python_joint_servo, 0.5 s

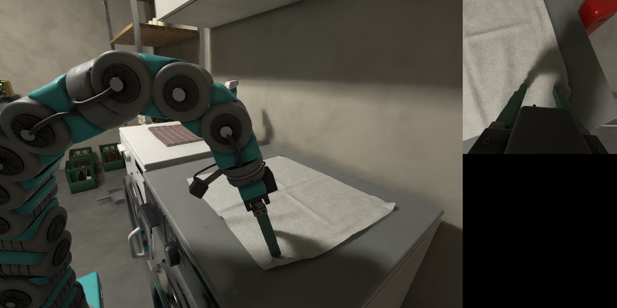R joints 27 4 6 14 -11 31 -7, 472 -320 866, 30 -19 -94, -46 -89 3, 55. Torso joints 214. Camera 233 -537 1155, 53 77 -37, 83 -56 2
arm.servo_j([0.471, 0.065, 0.098, 0.242, -0.197, 0.535, -0.121])
arm.gripper.move(0.055)
torso.move(0.214)

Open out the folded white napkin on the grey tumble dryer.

arm.servo_j([0.482, 0.070, 0.110, 0.236, -0.211, 0.539, -0.148])
arm.gripper.move(0.080)
